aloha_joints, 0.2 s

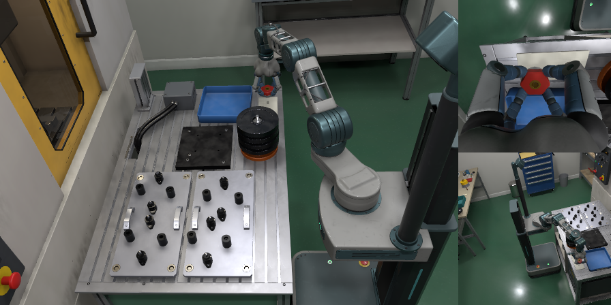R joints 61 5 50 60 0 70 -109, 347 -607 84, 0 0 -100, 73 69 0, 48, tips 0 -32 157, 34 0 157, 0 35 157, -33 0 157. Torso joints 590. Base. Camera 304 899 1203, 11 -70 -70, -99 -7 -9
[1.063, 0.087, 0.866, 1.054, 0.006, 1.218, -1.910, 0.30, 0.000, -0.032, 0.157, 0.034, 0.000, 0.157, 0.000, 0.035, 0.157, -0.033, 0.000, 0.157, 0.590, 0.000, 0.000, 0.000]

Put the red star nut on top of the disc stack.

[1.063, 0.082, 0.820, 1.028, 0.007, 1.290, -1.916, 0.21, 0.000, -0.013, 0.148, 0.003, 0.000, 0.142, 0.000, 0.005, 0.143, -0.006, 0.000, 0.143, 0.590, 0.000, 0.000, 0.000]
